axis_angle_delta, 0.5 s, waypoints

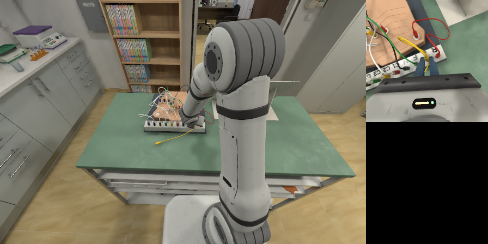R 539 82 92, 54 -20 -82, -34 -94 1, 11. Base. Head 0 48. Camera 2 150 690, 67 0 -74, 0 -100 0

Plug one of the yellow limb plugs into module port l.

position: 0.0 0.0 -0.8; gripper: 0.0
base: 0.0 0.0 0.0
